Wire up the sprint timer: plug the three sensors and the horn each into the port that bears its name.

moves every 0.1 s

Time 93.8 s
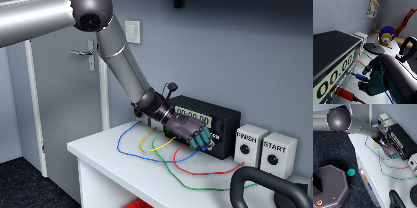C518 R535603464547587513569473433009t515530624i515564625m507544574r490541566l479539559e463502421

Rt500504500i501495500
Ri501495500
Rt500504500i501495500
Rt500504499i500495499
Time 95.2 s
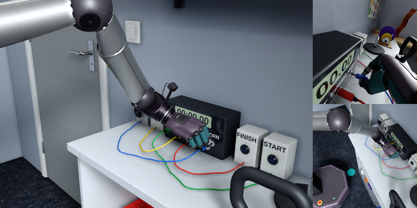C518 R535603464547587513569473433000t515535624i516557625m507544566r490541559l479540553e463502421

hold
hold
Rm500501498r500501499l500501499
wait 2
R498499500r499501499l500501499
hold
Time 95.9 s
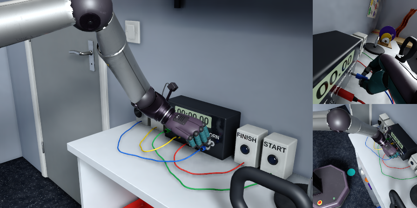C518 R535603464547587513569473433001t515535624i516557625m507545563r490542556l478541551e463502421

hold
R499499500
R499499501
hold
R500499502
hold
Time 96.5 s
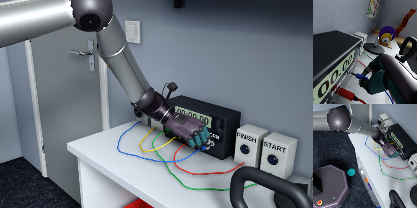C518 R534603465547587512569473433001t515535624i516557625m507545563r490543556l478542550e463502421

R501499502
R501499503
R501499503
R501498503
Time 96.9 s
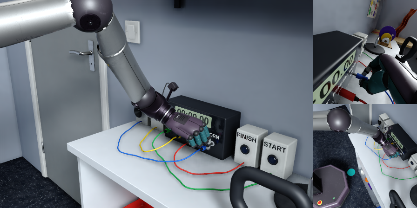C518 R535603465547587512569473433001t515535624i516557625m507545563r490543556l478542550e463503422

R501498503
R502499502
R501499502
hold
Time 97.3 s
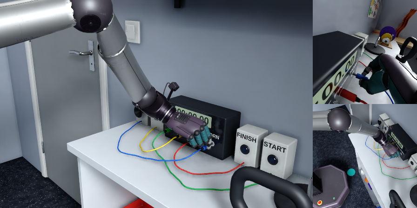C518 R535603465547587512569472433001t515535624i516557625m507545563r490543556l478542550e463503422

hold
Rt504534483i507466481
R501499502i508465480
Rt505535483
R502498503
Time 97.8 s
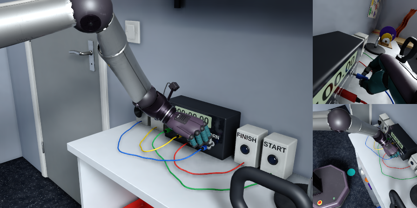C518 R536603465547587512569472433001t515536624i516557625m507545563r490543556l478542550e463503422

R502498504
hold
R502499505
R503498505
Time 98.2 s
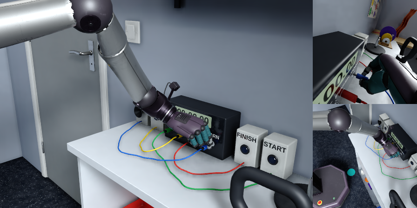C518 R536603466547587512569472433001t514536624i516557625m507545563r490543556l478542550e463503422

R503498505
R504498505
R504499506
R504499506
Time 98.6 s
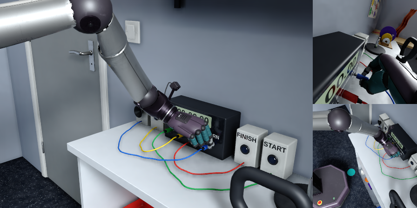C518 R536603466547588512568473432001t514536624i516557625m507545563r490543556l478542550e463504423

R504498507
R504498506
R503498506
R503499505
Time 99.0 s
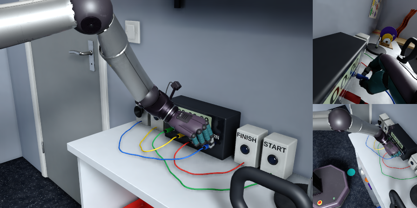C518 R537603467547588512568472433001t514536624i516557625m507545563r490543556l478542550e463504423

R503499505
R502499505
hold
hold
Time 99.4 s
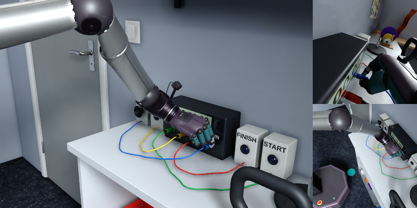C518 R538603468547587512568472432000t514536624i516558625m507545563r490543556l478542550e463504424

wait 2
R501498504
R502498505t507534483
hold
R503499506
hold
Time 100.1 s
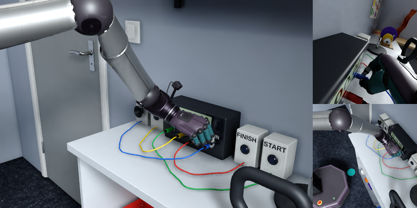C518 R538603468547588512568472432000t514536624i516558625m507545563r490543556l478542550e463505424

hold
R503499505
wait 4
R503499504
R502499503
R501499502
R500499502t508535482
R500499501
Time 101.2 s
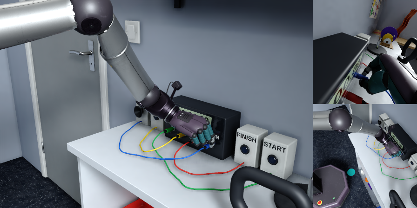C518 R538603468547587512568472433001t514536624i516558625m507545563r490543556l478542550e463504424

R499499501
R498499500
hold
R498499500
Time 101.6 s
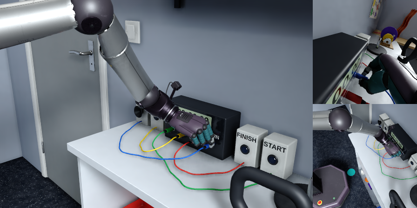C518 R538603468547587512569472433000t516536624i516558625m507545563r490543556l478542550e463504424

R498499500
hold
hold
Rt503518493i504481492
R499499501t499500500i500499500
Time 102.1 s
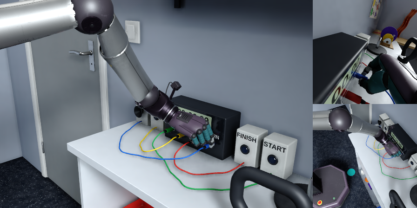C518 R537603467547587512569472433001t517536624i518558626m507545563r490543556l478542550e463504423

Rt500498500i499502500
Rt499496500i497503500
Rt500490500i498509499m500500502r500499502l500499501
Rt500489500i499511499m500497504r501497503l501498505
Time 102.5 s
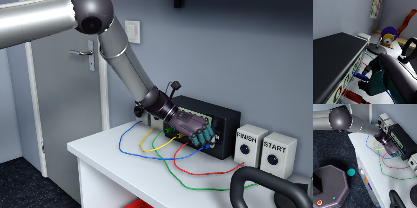C518 R537603468547587513569473433011t516529624i515565626m507545564r490542557l478541551e463504424

Rt499493500i499509499m500500505r500498506l500498504
Ri500503500m499499507r500499504l501498506
Rm499500506r500500503
R499498499m499500506r500500502l501499504
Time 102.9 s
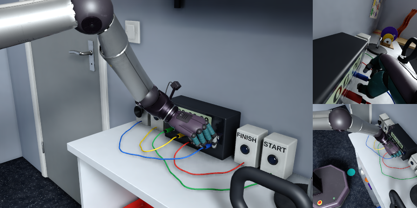C518 R537603468547587513569473433018t515524624i515571625m506543571r490540561l478539557e463504424

R498496499m500500502r500500502
R497493498i500499500m500500502r500500502
R494488497m500500501r500500502
R492484497r500500502
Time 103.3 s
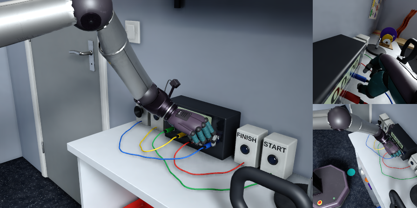C518 R537601467547587513569473433018t515524624i515570625m506543573r490540564l479539559e462502423

R489482497r500500502
R489483498e498488493
R491486498
R493489498
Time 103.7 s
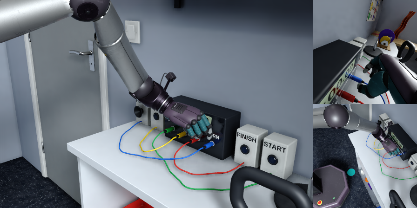C518 R533595467547587513569472433018t515524624i515570625m506543574r490540566l479539559e462497421

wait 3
R499499500
hold
R498498499t500493500i500506500
R494496498t500481500i500518500
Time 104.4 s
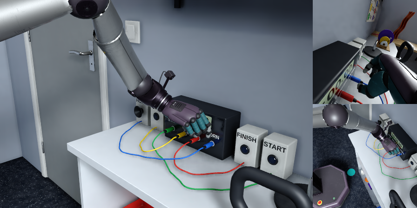C518 R532594467547587513569473433019t515523624i515571625m506543574r490540566l479539559e461496420

R489493497501500501500t500470500i500529500
R482489496502499502500t500470499i500529498
R477485495502498502500
R473483494502498503500i500508498
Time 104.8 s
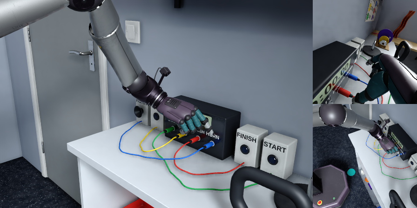C518 R527591466546588515570475433068t515490624i515603624m506543574r490540566l479539559e460491417

R472482494502498503500
R472482494502498503500
R472483494503498503500
R472483494
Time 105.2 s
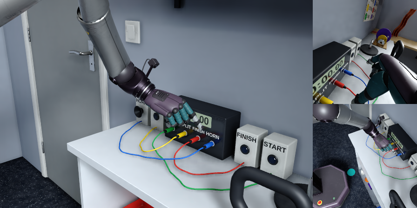C518 R519586464543589517572478434072t515488623i515606624m506543574r490540566l479539559e456482413

R473484494502499503500
R473483494502498503500e489481486
R473483493503498503500
R473483492503498503500
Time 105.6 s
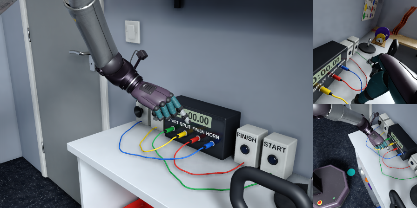C518 R509580463540589521574482435072t515488623i515606624m506543574r490540566l479539559e452475408

R473483493503498503500
R473483494502498503500
R473483494502498503500
R477485495
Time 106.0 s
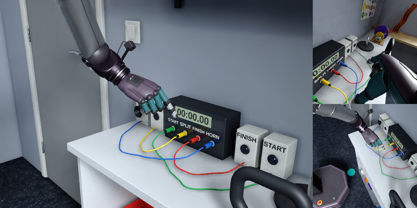C518 R499574460536590525576488437072t515488623i515606624m506543574r490540566l479539559e447467404

R482488496502499502500
R490493497501499501500
hold
hold
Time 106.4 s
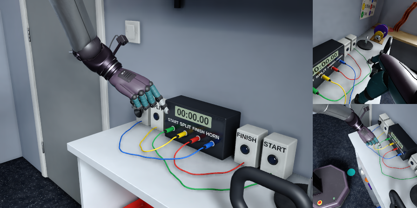C518 R494571459534590527577490437072t515488623i515606624m506543574r490540566l479539559e444464402

hold
hold
hold
hold
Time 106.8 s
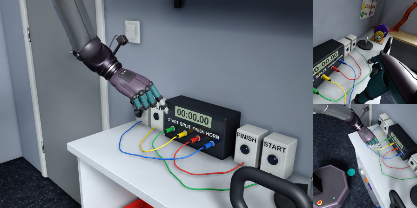C518 R494571459534590527577490437072t515488623i515606624m506543574r490540566l479539559e444463402

hold
hold
hold
hold
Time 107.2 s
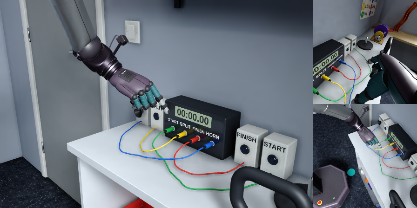C518 R494571459534590527577490437072t515488623i515606624m506543574r490540566l479539559e444463402

done
